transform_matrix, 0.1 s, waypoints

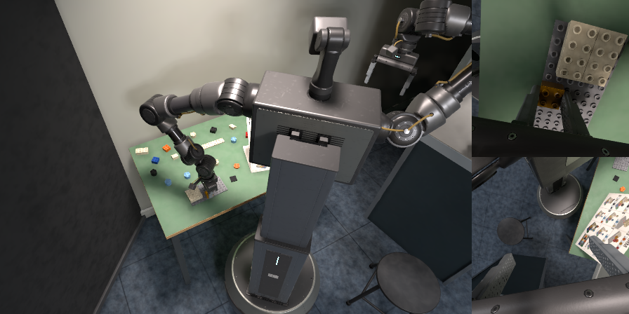R 266 -217 1377, -21 6 -98, 30 95 0, 110. L 63 382 766, 0 0 -100, 70 71 0, 30. Base. Camera -725 38 2022, 63 17 -76, 27 -96 1
right matrix: -0.932 0.298 -0.208 0.266 0.291 0.954 0.064 -0.217 0.218 -0.001 -0.976 1.377; gripper: 0.110
left matrix: -0.715 0.699 0.000 0.063 0.699 0.715 0.002 0.382 0.001 0.002 -1.000 0.766; gripper: 0.030
base: 0.000 0.000 0.000

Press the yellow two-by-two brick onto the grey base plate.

right matrix: -0.934 0.290 -0.208 0.266 0.283 0.957 0.064 -0.216 0.218 0.001 -0.976 1.377
left matrix: -0.704 0.710 0.000 0.063 0.710 0.704 -0.002 0.381 -0.001 -0.001 -1.000 0.766; gripper: 0.047
